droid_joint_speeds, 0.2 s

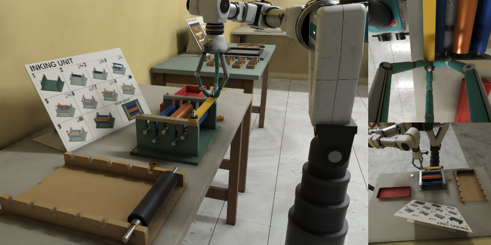R joints 96 66 -81 130 -84 97 -82, 361 -216 143, 0 0 -100, 83 -56 0, 17, tips 0 -16 198, 12 8 199, -12 7 199. Torso joints 277. Camera 179 836 457, 24 -90 -37, -97 -26 0

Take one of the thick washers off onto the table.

[0.01, 0.00, 0.01, 0.00, 0.01, 0.01, 0.00, 0.99, 0.000, 0.000, 0.000, 0.000, 0.000, 0.000, 0.000, 0.000, 0.000, 0.000]
